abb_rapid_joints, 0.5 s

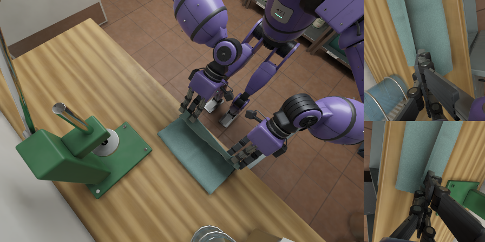R joints 120 48 -93 110 -120 72 4, 626 36 998, 55 3 -83, 83 5 55, 0. L joints 55 72 -21 118 -124 80 -45, 626 263 999, 55 -4 -84, -83 6 -55, 0. Torso joints 444. Camera 855 180 1605, -29 -21 -93, -71 70 7
T_ROB_R: MoveAbsJ [120.2,47.6,-93.5,110.1,-119.8,71.5,4.4], vmax, fine, tool0;
T_ROB_R: g_MoveTo 0.0;
T_ROB_L: MoveAbsJ [55.0,72.3,-21.0,118.1,-123.7,79.9,-44.9], vmax, fine, tool0;
T_ROB_L: g_MoveTo 0.0;
Set_torso [444.5];

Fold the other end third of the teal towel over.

T_ROB_R: MoveAbsJ [117.0,42.3,-91.6,87.9,-104.6,66.9,-17.2], vmax, fine, tool0;
T_ROB_L: MoveAbsJ [68.1,63.3,-29.5,97.1,-119.7,85.5,-55.6], vmax, fine, tool0;
T_ROB_L: g_MoveTo 0.3;
